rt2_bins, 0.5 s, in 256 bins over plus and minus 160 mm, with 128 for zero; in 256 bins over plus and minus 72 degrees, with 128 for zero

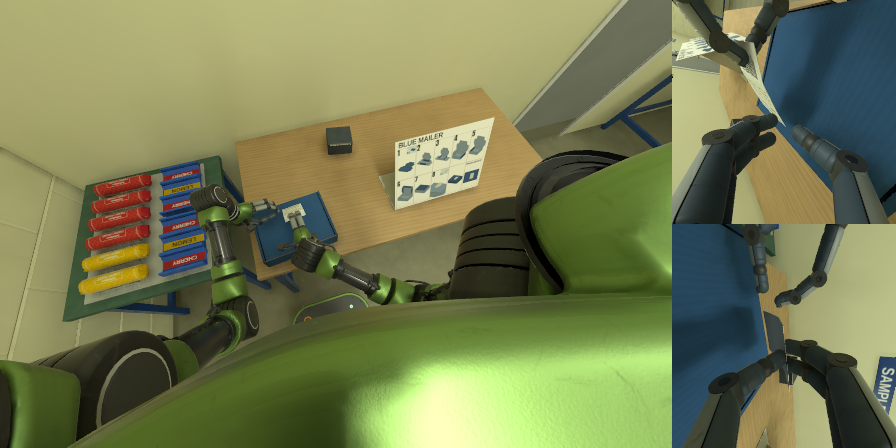R 461 17 172, 95 7 -31, 31 2 95, 0, tips 0 -5 143, 12 7 145, -12 7 145. L 522 93 144, 13 -80 -59, -24 55 -80, 15, tips 0 16 146, 12 -15 147, -12 -16 147. Base. Camera 89 -17 892, 39 -12 -91, -30 -95 0

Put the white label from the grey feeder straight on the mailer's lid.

0 120 127 100 127 140 128 255 128 128 128 128 128 128 128 128 128 128 128 128 128 128 128 226 128 128 128 128 128 128 128 128 128 128 128 128
